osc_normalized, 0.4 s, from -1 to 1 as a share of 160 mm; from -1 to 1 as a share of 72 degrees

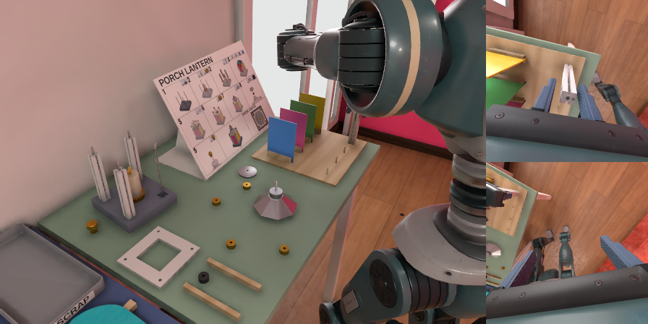R 357 -215 383, 0 0 -100, 0 -100 0, 110. L 509 1 113, 1 0 -100, -66 -75 -1, 38. Base. Camera -458 493 614, 82 -12 -55, -15 -99 0

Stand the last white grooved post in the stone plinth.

[0.000, 0.000, 0.000, 0.000, 0.000, 0.000, -1.00, 0.000, 0.002, -0.024, 0.000, 0.000, 0.000, 0.31, 0.000, 0.000, 0.000]
